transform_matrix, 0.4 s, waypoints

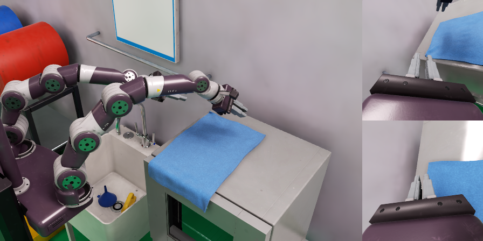R 591 -534 1533, 59 -46 -66, -80 -31 -51, 11. L 555 -290 1526, 62 -71 -34, -71 -32 -63, 18. Camera -392 -1087 2308, 61 53 -59, 65 -76 -1
right matrix: -0.024 -0.804 0.594 0.591 -0.832 -0.313 -0.458 -0.534 0.554 -0.505 -0.661 1.533; gripper: 0.011
left matrix: -0.337 -0.713 0.615 0.555 -0.628 -0.317 -0.711 -0.290 0.702 -0.626 -0.340 1.526; gripper: 0.018

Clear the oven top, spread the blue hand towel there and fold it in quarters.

right matrix: 0.319 -0.790 0.524 0.559 -0.636 -0.588 -0.500 -0.501 0.703 -0.174 -0.690 1.534; gripper: 0.009
left matrix: 0.069 -0.880 0.470 0.476 -0.535 -0.430 -0.727 -0.239 0.842 -0.201 -0.501 1.519
